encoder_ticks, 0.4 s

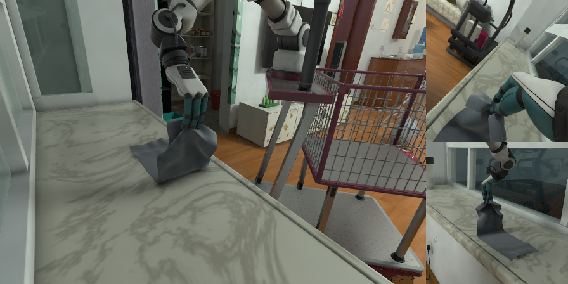R joints -54 60 7 66 -142 -52 80, 559 580 827, 0 -1 -100, -69 72 0, 0, tips 16 40 125, 21 53 126, 3 48 126, -13 47 122. Camera 423 1100 1020, 15 -90 -41, -98 -18 4
1429,2729,2133,2794,435,1455,2963,0,16,40,125,21,53,126,3,48,126,-13,47,122

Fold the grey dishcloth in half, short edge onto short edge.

1346,2817,2121,2703,450,1494,3008,0,22,88,96,19,25,111,6,33,117,-12,47,122
